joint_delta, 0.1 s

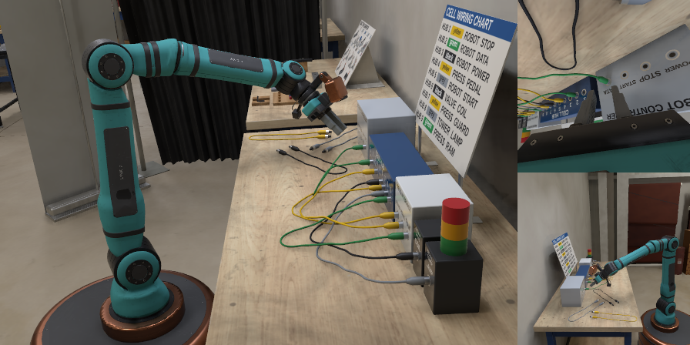R joints -32 -2 109 -48 51 77, 692 242 104, 67 -26 -69, 36 93 0, 29. Base. Camera 674 -1350 608, -14 92 -37, 99 12 -8

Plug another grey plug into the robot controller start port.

R471523467493610598500 B500500500
